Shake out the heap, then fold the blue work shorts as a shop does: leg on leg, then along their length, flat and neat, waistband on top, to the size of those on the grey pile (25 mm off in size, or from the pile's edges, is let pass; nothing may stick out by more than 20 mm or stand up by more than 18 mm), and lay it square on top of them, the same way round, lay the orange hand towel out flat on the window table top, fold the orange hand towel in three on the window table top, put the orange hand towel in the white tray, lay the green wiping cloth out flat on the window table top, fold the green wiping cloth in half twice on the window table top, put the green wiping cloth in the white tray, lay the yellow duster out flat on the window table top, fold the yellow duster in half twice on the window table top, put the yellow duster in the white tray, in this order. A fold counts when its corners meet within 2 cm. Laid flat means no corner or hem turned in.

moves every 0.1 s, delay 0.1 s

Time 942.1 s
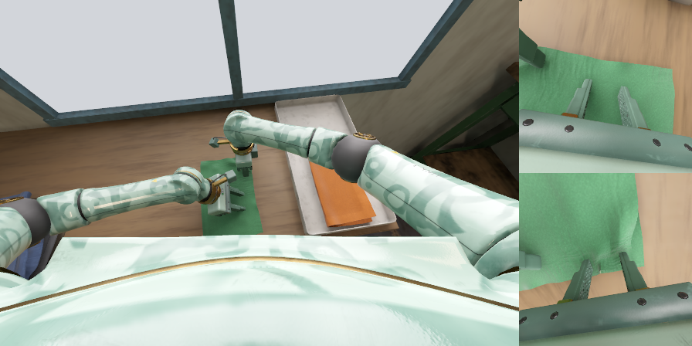C563 R491654330500600494487506599042e549579299 L489653300557582508513501401040e395585268 E500564

R500501501
R500500502
R500500504
R499501505
R499500505
R499500505
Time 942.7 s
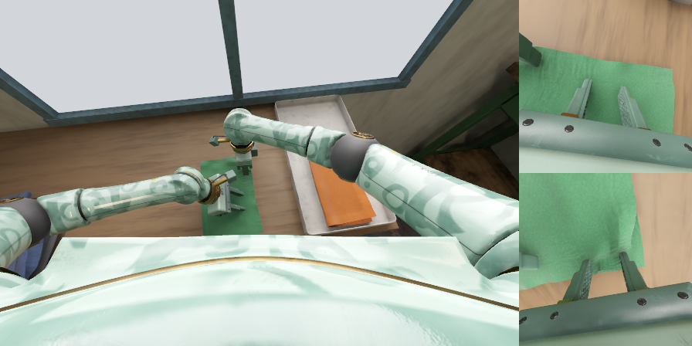C563 R490654332500600494487506599041e548578299 L489653300557582508513501401040e394585268 E500564

R499500505
R499500504
R500500503
R500500502
hold
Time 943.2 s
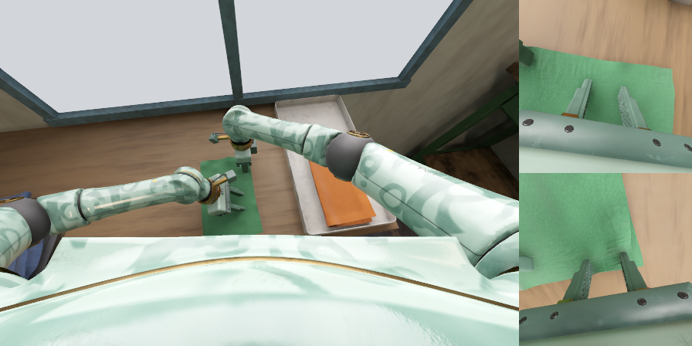C563 R490654334500600493487506599041e546577299 L489653300557582508513501401040e395585268 E500564

hold
R500497500 L498497499
R501493500 L496491500500500501500
R500490501 L490487505500500503500
R499490503501500500504 L484487510499500506504
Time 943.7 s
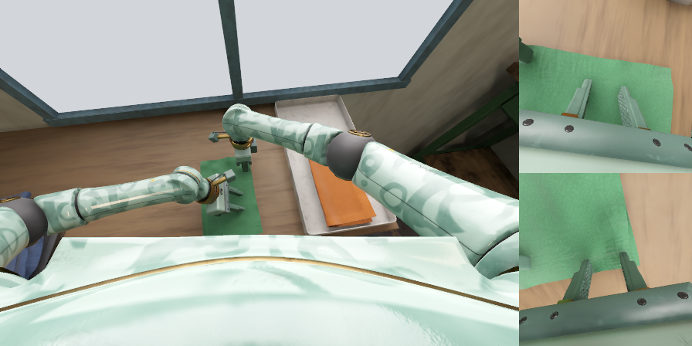C563 R490652334500600494487506599042e546577299 L488652299557582508513501401040e394585268 E500564

R498493504501500501500 L478491515499500509500
R498497504501500501500 L476495519499500511500
R498498504502500501500 L476497520498500512500
R497497504 L476496520498500513500
R498498505502500501500 L475496520499500513500
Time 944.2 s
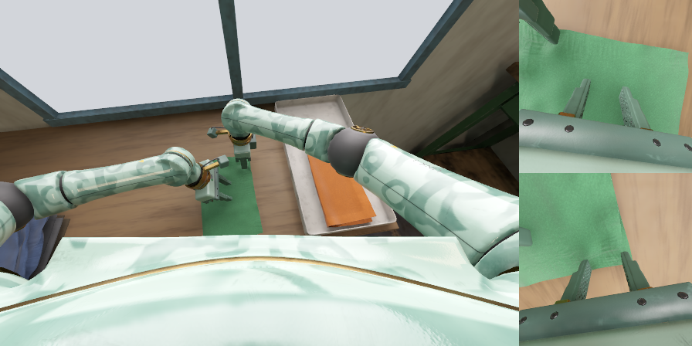C563 R489649336498600496487504599046e547575300 L477648307542590506513501401044e391578273 E500564

R498498505502500501503 L474497521499500512500
R498498504502500501500 L475499522498501512500
R498498504502500500496 L478500523498501512500
R498498504501500500500 L482502525499500511500
R498498503 L485502526499499510500
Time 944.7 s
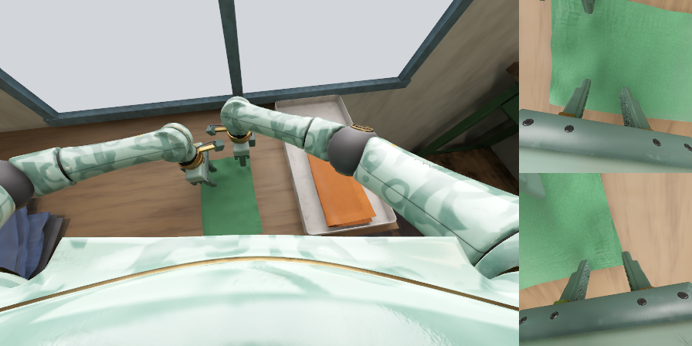C563 R488648339497600499487501599044e546575300 L463647319521598503512501401044e393573281 E500564

R498499502 L486503526499500510500
R499500502 L486504526499500510500
L489504521500500508500
R500499501 L492502514500500506500
L496501507
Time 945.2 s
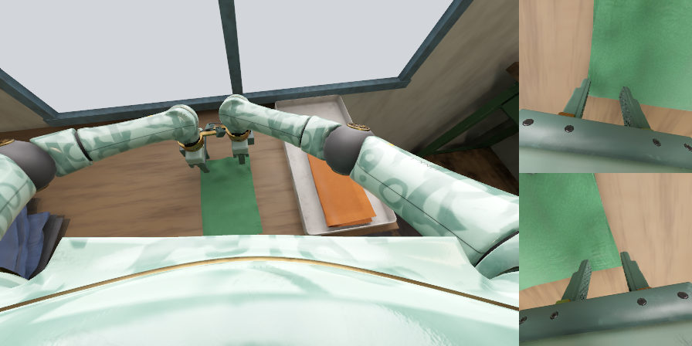C563 R487648340497600499487500599044e544574300 L456649332504600501512501401044e400571289 E500564

hold
hold
hold
R500502500500499500500 L500502500500499500500
R500505500499498500500 L499505500499498500500
R500507501499497500500 L499508500499497500500
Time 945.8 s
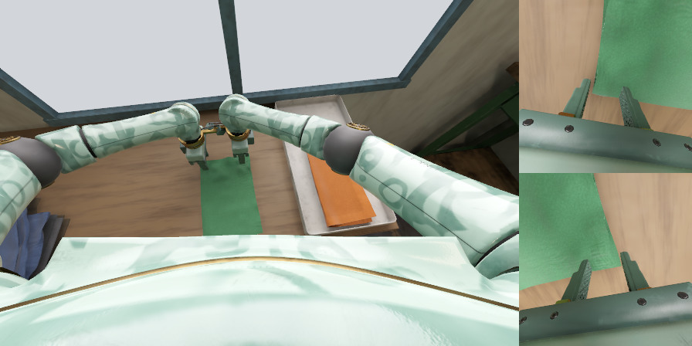C563 R487648341497600499486500599044e544574300 L454649334502600501513501401044e401571290 E500564

R500508501499497500500 L499510500499497500500
R501508501499497500500 L499509500499497500500
R502506500499498500500 L499506500
R502503500 L499502500500499500500
L500500500
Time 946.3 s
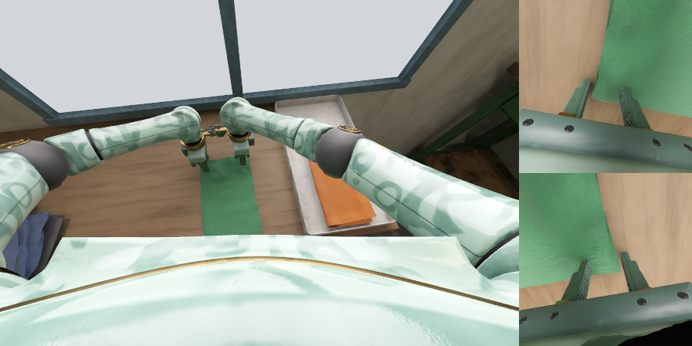C563 R487652341497600497482503598044e540574299 L454654335502600499518499402044e403573290 E500564

R500500500
hold
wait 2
R500501499 L500501500
R500502499 L500502500
R500503499 L500503499
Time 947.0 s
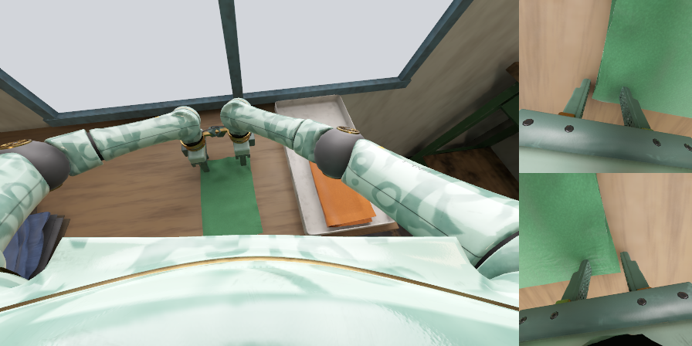C563 R488653341498600497482503598044e540574299 L454654335502600499518499402044e403573290 E500564

R500503500 L500503499
R500503500 L500503499
R500503499 L500504499
R500503499
R500504500 L500503499
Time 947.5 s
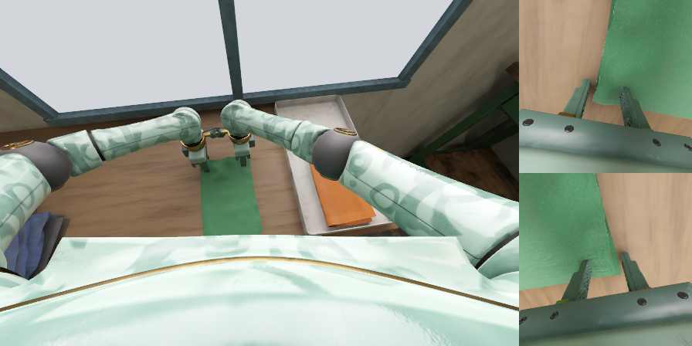C563 R488654342498600497482503598044e538574298 L454655335502600499518499402044e404574290 E500564

hold
R500503499
hold
hold
R500503499500500500495 L500503499500500500495
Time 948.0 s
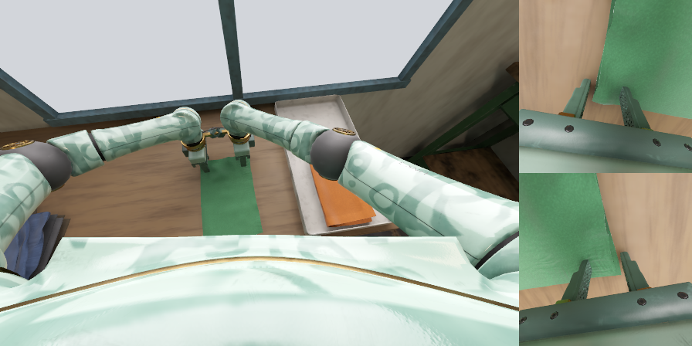C563 R487654341498600496481503598044e538574298 L454655335502600499518499402044e404574290 E500564

L500503498500499499500
R501503498500499501495 L500503498500499499495
R501503497 L500503497
R501503497500500500493 L500503497500500500493
R501503497 L501503496
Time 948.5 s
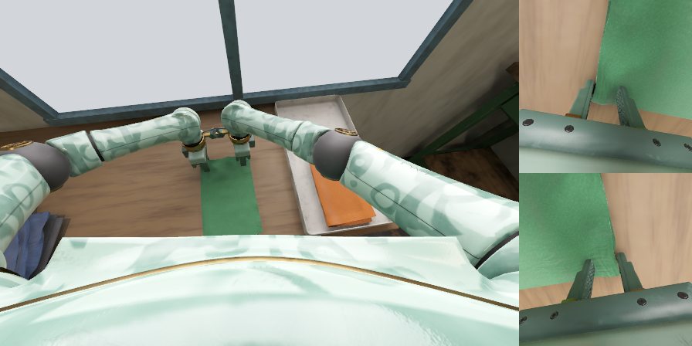C563 R487654341497600496480504598029e539575298 L454655334503600498519498402029e403574290 E500564

R501503497499500500495 L500503497499500500496
R501503496 L500503496
R501503497499500500495 L500503497500500500495
R502503497 L500503496500500500500
R502503497500500500494 L500503496499500500495
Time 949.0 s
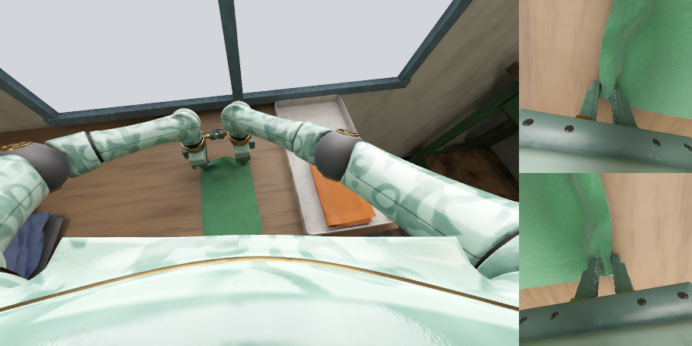C563 R488654339498600494480505598020e539575298 L454655333503600498519497402019e403574290 E500564

R502502497499501499500 L500503495
R502502498499501499496 L500503496499500500495
R501502497 L500503496
R501503497500500500495 L500503496499500500494
R501503497499500500495 L500503496500500500494
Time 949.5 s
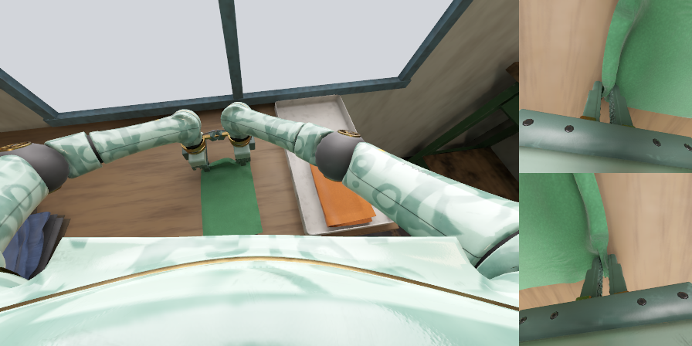C563 R488654338498600493481506598007e540576298 L455655331503600496519496402008e403574289 E500564

R501503498 L500504497500500500500
R501502498
R502503498500500500500 L500503498
R501503498 L500503497
hold
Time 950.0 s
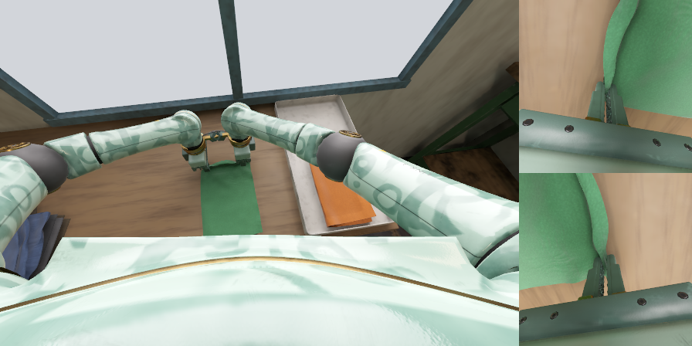C563 R488654337498600493481507598007e541576298 L455655331503600496519496402005e402574289 E500564

hold
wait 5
R502502498
hold
R501501498 L500502498
R501500499 L500500498
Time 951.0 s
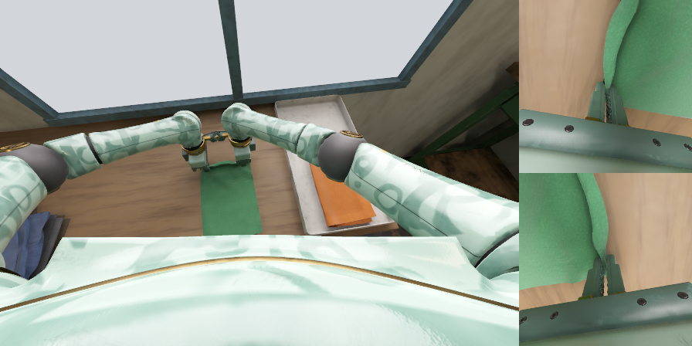C563 R488654337498600493481507598007e542576298 L455655331503600497519496402005e402574289 E500564

R501496499501500500500 L501496498501500501500
R501492499502500500500 L501492498502500501500
R500489499503500500500 L500489498503500501500
R500488498504500501500 L499488498503500500495
R501491498 L499490499502500500500
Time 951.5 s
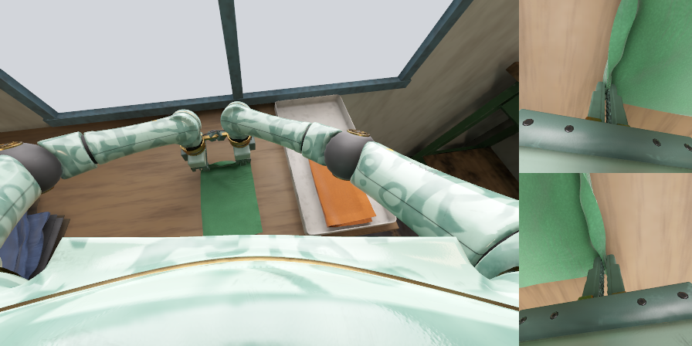C563 R488651336498600496481503598006e545577299 L455651330502600500518499402004e401573288 E500564

R501494498502500500500 L500493499
R500497499
L500499499
hold
hold
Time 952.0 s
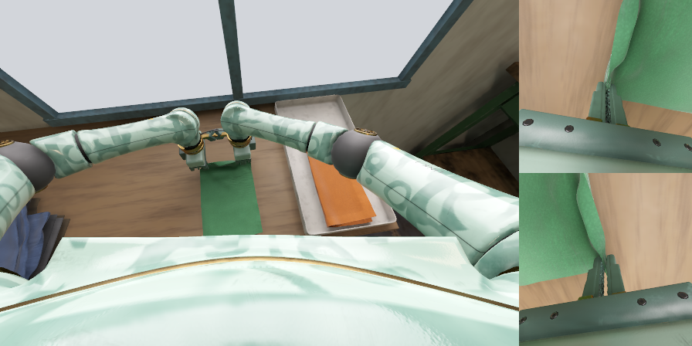C563 R488649336498600499481501598006e549577300 L455649329502600501519500402003e399571288 E500564

R500495497501500501500 L501496496502500501500
R501490494502500501500 L502491492503500501500
R503485490503500500500 L502486488504500501500
R503481486504500501500 L502483485504500501500
R503480484505500501500 L501482482505500501500
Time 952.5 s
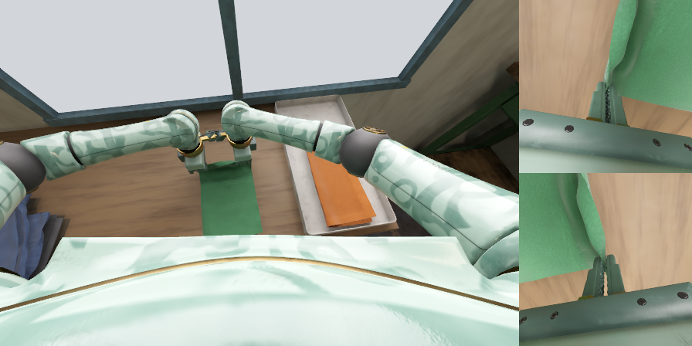C563 R489644332497600503481497598006e553577301 L456644326501600506519506402003e397570287 E500564

R504480482506500501500 L502481480505500501500
R505482479506500501500 L502482480505500501500
R505484479506500501500 L503483481506500501500
R503488483505500500500 L503488484505500501500
R502492488503500500500 L501492488503500501500
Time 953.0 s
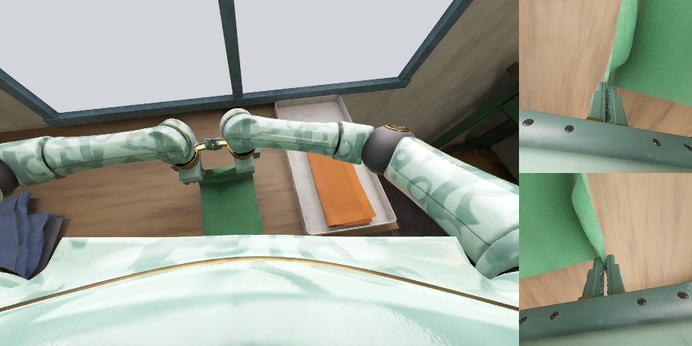C563 R491634323494599514481485597006e563576302 L457635316500599517518516403003e391567284 E500564

R501496494 L501496494
hold
hold
R500500499
B499500500
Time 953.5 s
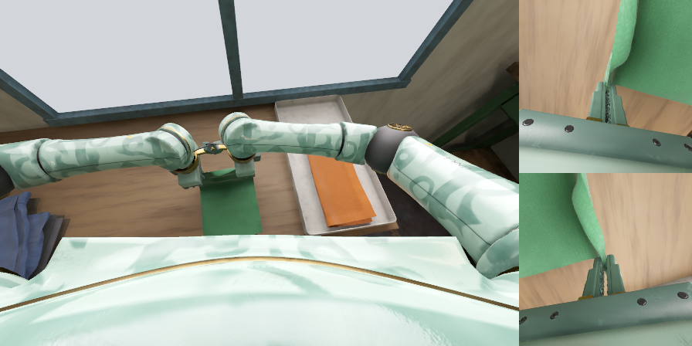C563 R491633320494599516481483597006e565576302 L457634314499598518518518403003e390567283 E500564

B491498500
B476496500
R501498497 B462494500
B455492500
B456492500
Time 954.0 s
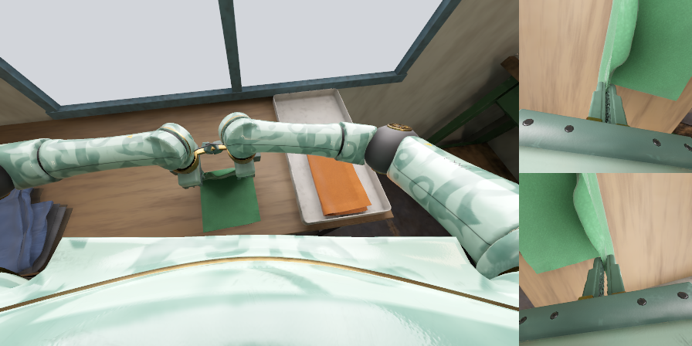C563 R491633320494599515481484597006e564576304 L458634314499598518518518403003e390567286 E500564

B465494500
B480497500
hold
hold
hold
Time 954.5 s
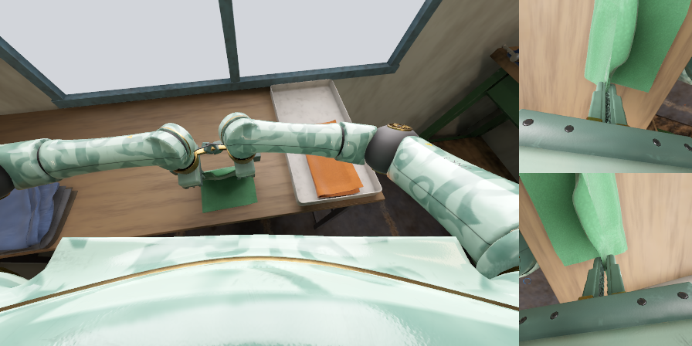C563 R491633320494599516481483597006e565576302 L458634314499598518518518403003e390567283 E500564

hold
hold
hold
hold
hold
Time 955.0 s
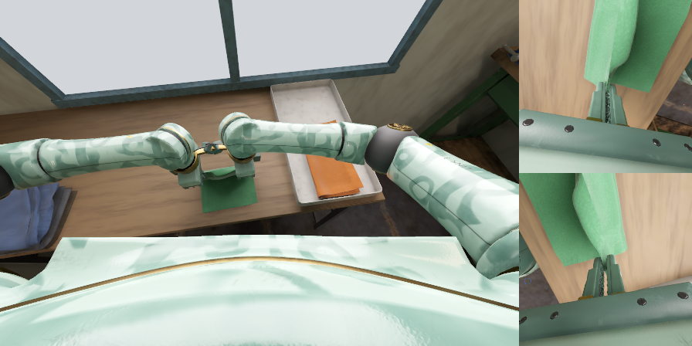C563 R491633320494599515481484597006e565576302 L458634314499598518518518403003e390567283 E500564

hold
L500500499
R501502497502500500500 L501502496502500501500
R502504494505500501500 L502504493505500501500
R504506490509500502500 L503506489508500502500
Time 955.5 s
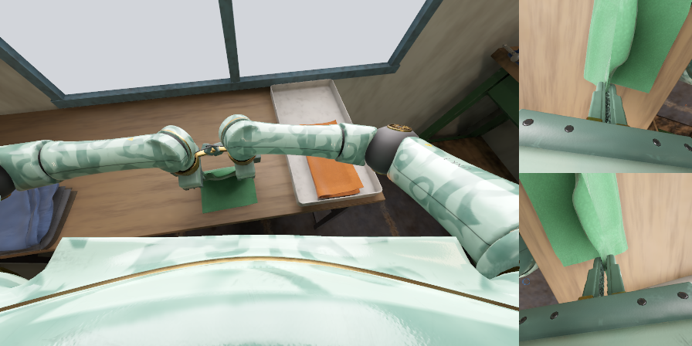C563 R491633319494598517481482596006e565576301 L458634313498598520518520404003e391567283 E500564

R504508486511500502500 L504507487510500502500
R504512485510500501500 L504509486511500502500
R503514487510500501500 L503512487510500502500
R502515488510500502500 L502513487510500502500
R502514488509500502500 L502512487509500502500
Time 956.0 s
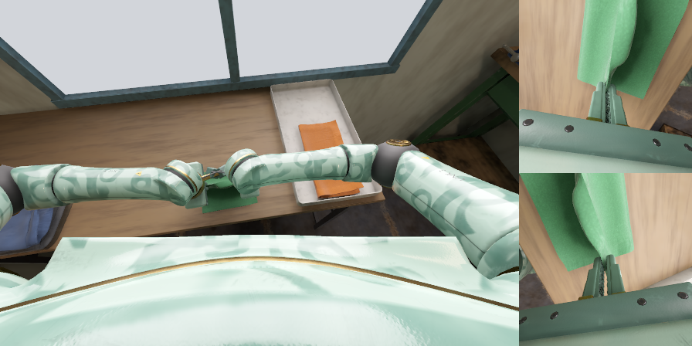C563 R493639313491593535482464591006e569582297 L460639306495593537517537409003e392574279 E500564

R502511490507500501500 L502510490507500501500
R501508492505500501500 L502508494505500501500
L501505496503500501500
R501501499
hold
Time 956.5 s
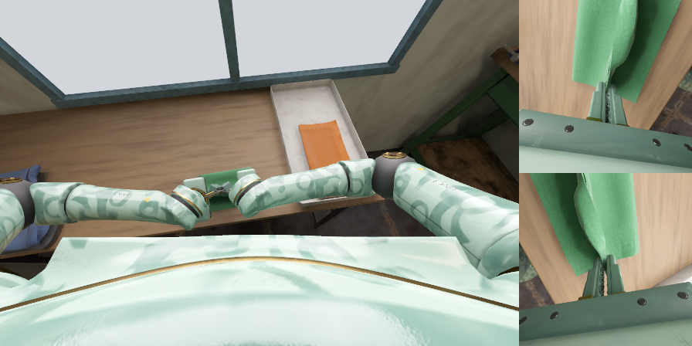C563 R494644309489589544483455588006e570587293 L460644303493589546516546413003e394580275 E500564

hold
hold
R499501501501500500500 L499501500501500500500
R499502503502500500500 L499503501502500500500
R500504505504500501500 L499505502504500501500
R500505507505500501500 L499506503505501501500
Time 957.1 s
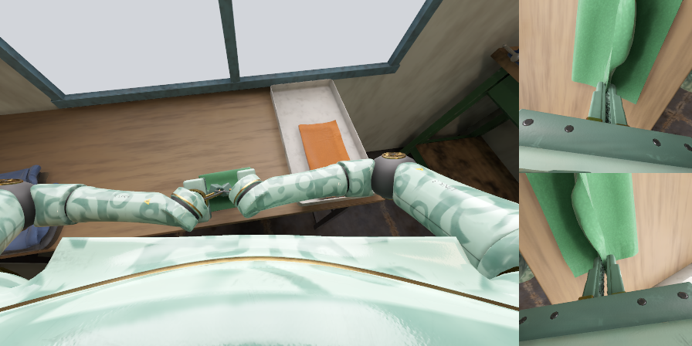C563 R493644310488588545483453587006e570587293 L460645303493588548516548414003e394580274 E500564

R501506505505500501500 L499507502505501501500
R501507502504500501500 L499508500504500501500
R502508500504500500500 L499508497504500501500
R501508499503500500500 L499508496503500500500
R501507498503500501500 L498507496502499500500
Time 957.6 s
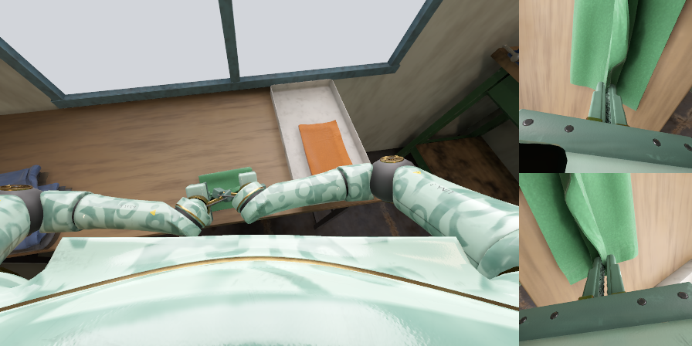C563 R494648312487584552483446583006e570588292 L460649303492583554514555418003e395583273 E500564

R501506499 L498504497502499501500
L499502498
hold
hold
hold
R501495502499501499500 L498496502498500500500
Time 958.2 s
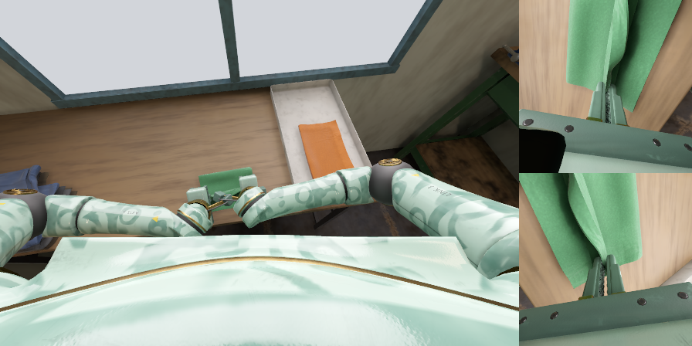C563 R493650311486583554484445582006e570589291 L460651302491582556515557419003e395584271 E500564

R501490503496501498500 L498491504495500499500
R500486505494500498500 L498487507493500499500
R500484508493500499500 L499485509493500499500
R499485509493500499500 L499485511493500499500e496485513
R498486511493500498500 L498486512493500499500
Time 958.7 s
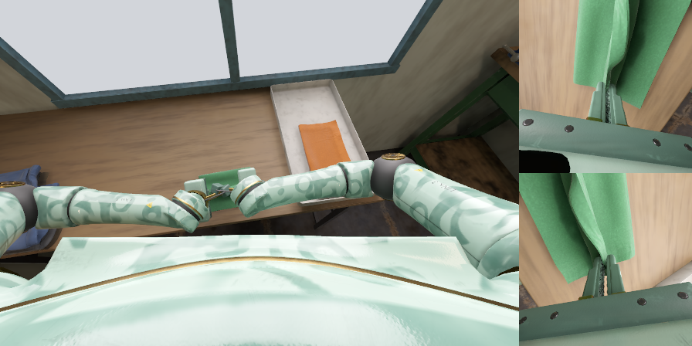C563 R493645313488587547483451586006e570587293 L460646305493587550515550415003e394580274 E500564

R497487513493500498500 L497487513493500499500
R496487514493500499500 L497487514493500499500
R497488514493500499500 L498487514493500499500
R498489514494500499500 L499488513493500499500
R498493510496500499500 L500493508
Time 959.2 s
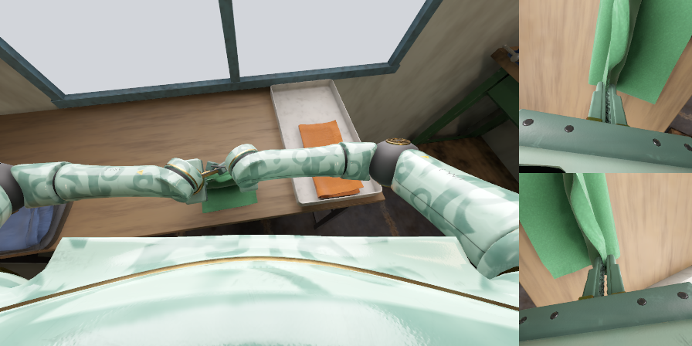C563 R492639320490593535482463591006e568581298 L458639312495592538516538409003e392573280 E500564

L500498503
R500503496504500501500e501501499 L500504496504499501500
R502508490508500501500 L501509490507499501500
R503512487509501502500 L502512486509500501500
R503512488508500502500 L503511486509501502500
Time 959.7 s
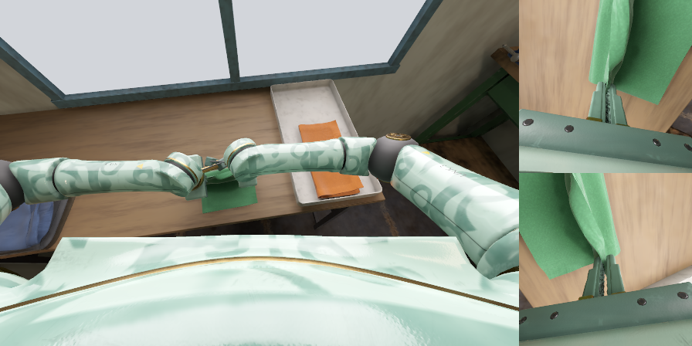C563 R491639321490592537482461590006e567580299 L458639313494592539517539410003e392573280 E500564

R503510490507500501500 L503509488508500502500
R502507491506500501500 L502507490506500501500
R501504494504500501500 L501504494504500500500
hold
hold
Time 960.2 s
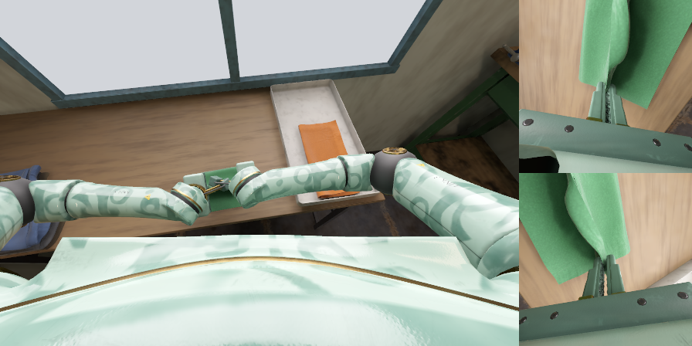C563 R492644316488587548483451585006e569585295 L460644307493586550516551415003e394579275 E500564

hold
R501501498501500500500 L499501499
R501503497 L500504497501500501500
R501505495502500500500 L501506495502500501500
R501507494503500500500 L501507494503500500500
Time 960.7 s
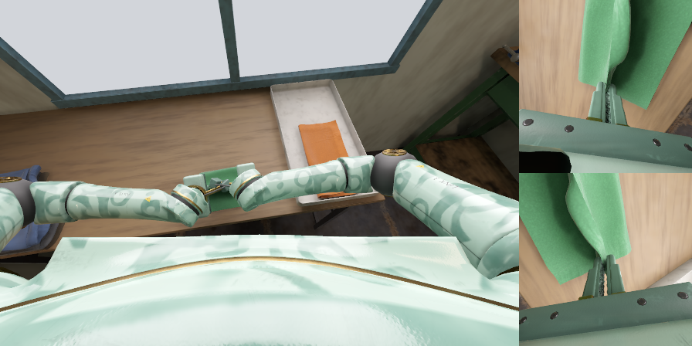C563 R493644316487586549483450585006e569586294 L460645307492586551515551416003e394580275 E500564

R501508493503500500500 L501508493504500500500
R501508494503500501500 L501509492503500501500
R502509494503500501500 L501508492503500501500
R503509494503500500500 L501507494503500501500
R502506495503500500500 L500506496
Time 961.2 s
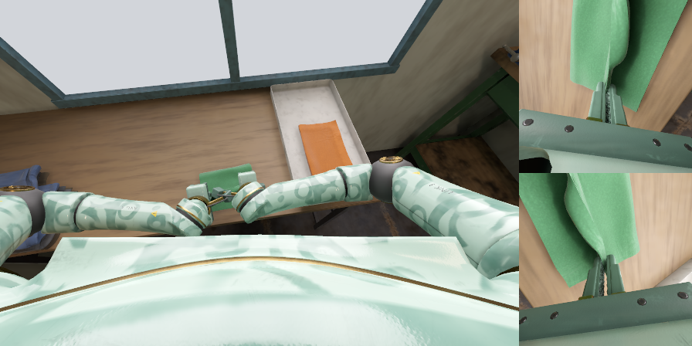C563 R493649312486584553484445582006e570589291 L460649303492583555515556419003e395583272 E500564

R501504496 L500504497502500500500
hold
R500501500
hold
hold
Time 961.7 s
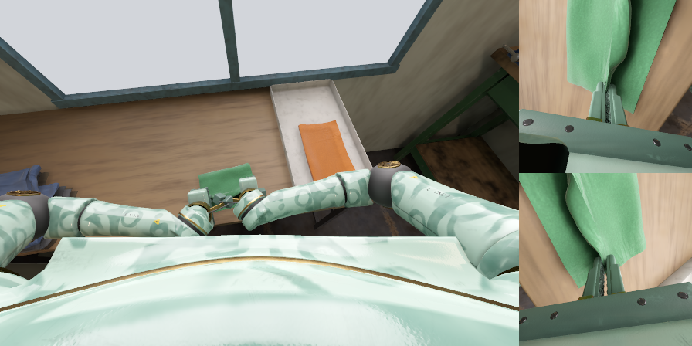C563 R494651311486582555484443581006e570590290 L460651302491581558515558420003e396585271 E500564

L499500500499500500514
R500499500500500500505 L499500500499500500508
R500499500499500500500 L500499500499500500500
R500499499498500500507 L500499500499500500500
L500499500499500500507
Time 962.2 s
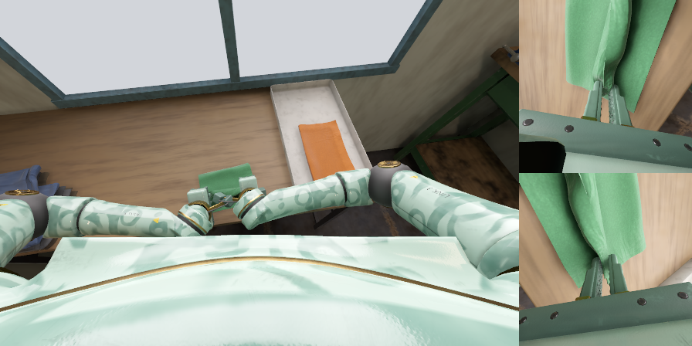C563 R494651311486583554484444581018e570590290 L460651302491582557515557419011e396585271 E500564

R500499500499500500504 L500499500498500500511
hold
R500500499499500500500 L500500500
hold
hold
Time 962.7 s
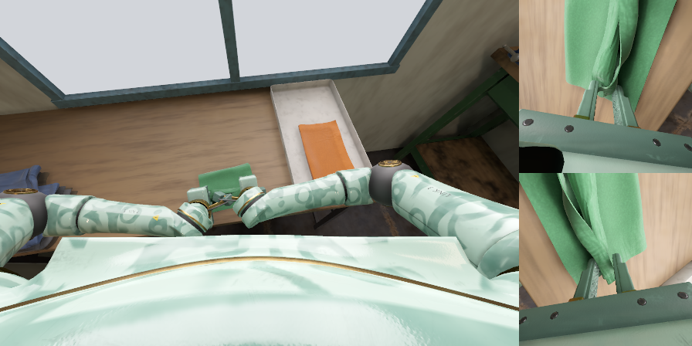C563 R494651311487584553484446582022e570589290 L460651302491583555515556418022e396584271 E500564

hold
R500500501496500498504 L500500501495500499503
R501500503491501497509 L499500502491500498509e497490510
R501501505487501497500 L498501505487499498500
R501501505485500497503e495488512 L497502505484499499503
R500501504484500496500 L498501504483500498500
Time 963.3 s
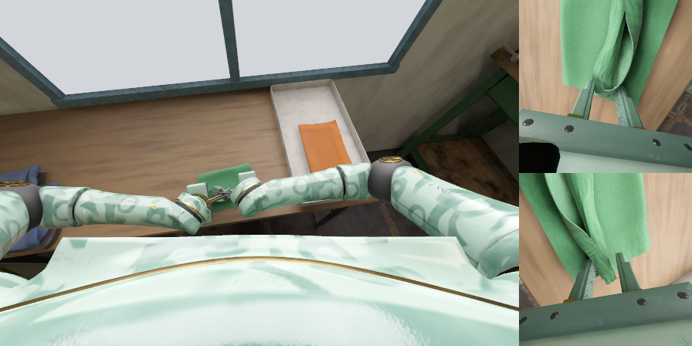C563 R494651312490590543483456588031e569588292 L460651303493589545516545412031e395581275 E500564

R500501503483500496500 L498501501483500497500
R500501501483500497500 L499501500484500497500
R501501500484500497500 L500501499484500497500
R502501498484500497500 L500500499483500497500
R502500498484500497500 L499500498484500497500
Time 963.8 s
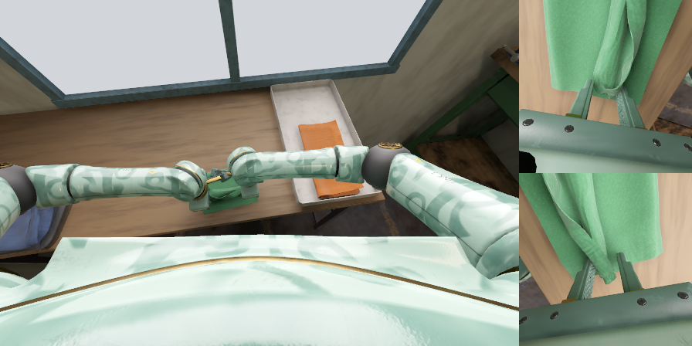C563 R494652313496599514481486597034e565583297 L459652304497599516518516403034e394575280 E500564

R502500497486500498500 L500500497486500498500
R501500494489500499500 L501500495489500498500
R502500491494500499500 L502500492494500499500
R503499489498500499500 L501500489497500500500
R503499487499500499500 L501500488
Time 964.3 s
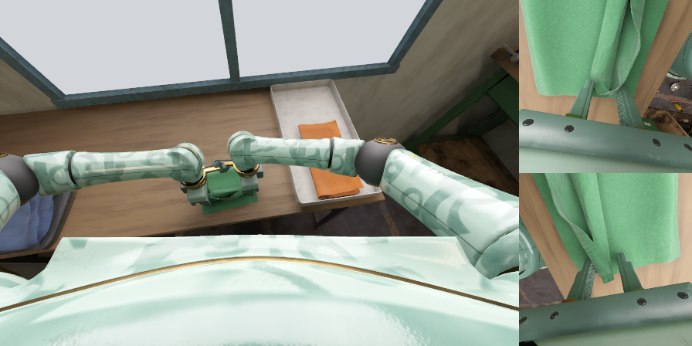C563 R495652311500600492480508598034e562581298 L459652301501600494518494402034e394573283 E500564

R502499488499501500500 L501500488499500500500
R502500488498500500500 L502500488
R503500487 L502500489499500500500
R503500487 L502500489
R502500487 L502500489499500500500
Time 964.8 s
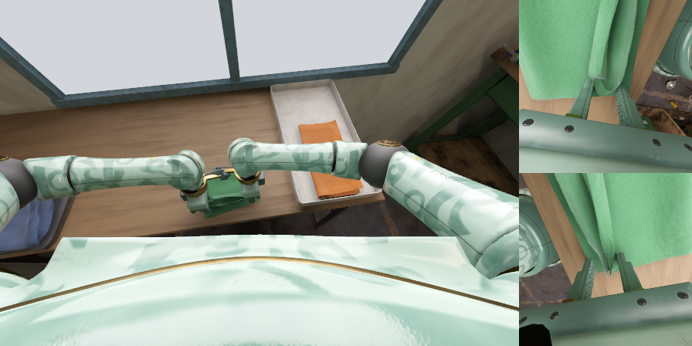C563 R496652304500599489481510598034e564582297 L460653295501600492518492402034e394573282 E500564

R501501489 L501501490
R500501492 L501501491
R500500495 L501501494
hold
R500500499
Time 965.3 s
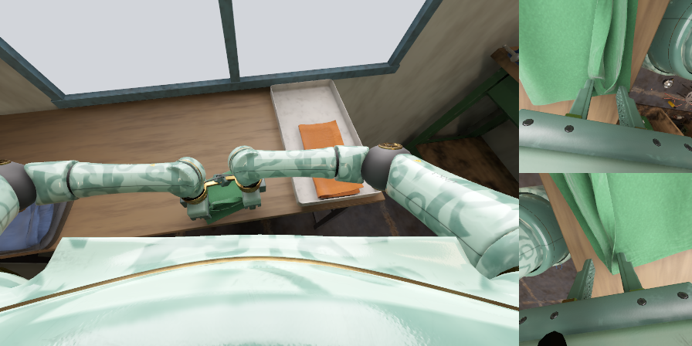C563 R497652299501599490481510598034e566583296 L461653291501600491518491402034e394574281 E500564

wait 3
R500500500
R500502500
R500503499
R500503499
R500504499
